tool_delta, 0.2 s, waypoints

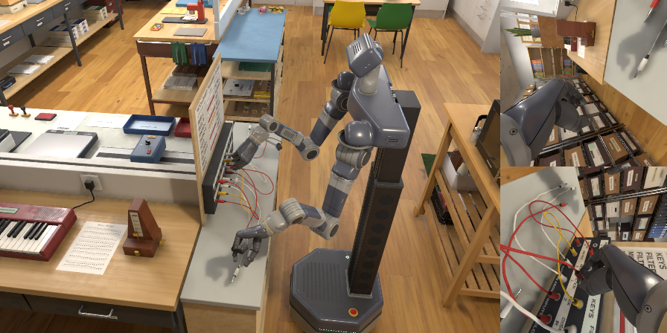R -70 1046 1363, -63 76 15, -23 0 -97, 1, tips 13 36 124, 16 59 125, 6 45 63, -10 43 56, -22 42 51. L -36 1033 837, -33 71 -62, 89 0 -46, 13, tips 15 -27 125, 16 -67 125, 6 -44 74, -10 -40 66, -21 -39 60. Base. Camera 1222, 0 61 79, 100 1 0

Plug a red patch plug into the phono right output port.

R499499501500502500499t501507498i501493498m500500500r500500500l500500500 L500500500500500500501i500500500m500500500r500500500l500500500
